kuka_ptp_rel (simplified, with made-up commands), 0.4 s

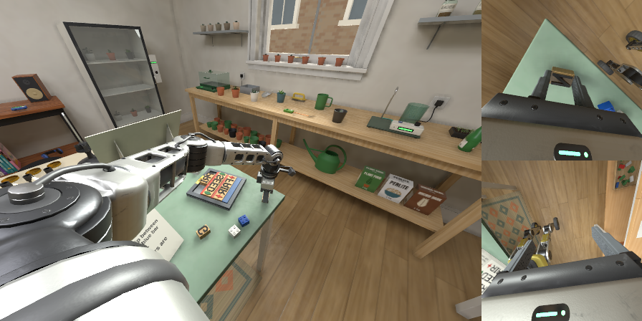R joints -3 115 31 113 -56 103 -146, 312 -345 1241, 0 0 -100, 0 -100 0, 110. L joints 68 36 -88 61 -101 72 -38, 539 275 845, 0 0 -100, -90 -44 0, 41. Torso joints 485. Base. Head 40 36. Camera 107 56 1374, 62 52 -59, 64 -77 0

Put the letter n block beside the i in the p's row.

L: PTP_REL {A1 1.85, A2 1.61, A3 0.42, A4 2.85, A5 0.38, A6 2.32, A7 1.45}
L: GRIP(0.8)
